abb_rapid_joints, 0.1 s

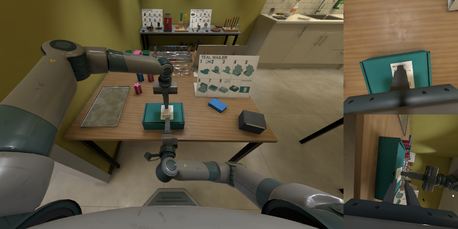R joints 25 12 -81 128 -51 -99 -26, 501 22 889, 98 2 -20, 20 0 98, 27. L joints 96 15 -110 87 97 -72 70, 639 33 874, 0 0 -100, 1 -100 0, 0. Torso joints 680. Base. Head 0 50. Camera 132 0 1401, 64 0 -77, 0 -100 0
T_ROB_R: MoveAbsJ [25.3,11.8,-81.0,128.4,-51.3,-98.7,-26.3], vmax, fine, tool0;
T_ROB_R: g_MoveTo 27.3;
T_ROB_L: MoveAbsJ [96.4,15.5,-109.5,87.0,97.1,-72.4,69.9], vmax, fine, tool0;
T_ROB_L: g_MoveTo 0.0;
Set_torso [680.1];
Set_base [0.0,0.0,0.0];
Set_head [-0.1,50.0];

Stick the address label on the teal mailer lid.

T_ROB_R: MoveAbsJ [23.0,14.3,-80.7,134.0,-52.3,-99.0,-29.2], vmax, fine, tool0;
T_ROB_R: g_MoveTo 60.3;
T_ROB_L: MoveAbsJ [97.2,16.0,-109.3,89.3,97.1,-72.6,71.6], vmax, fine, tool0;
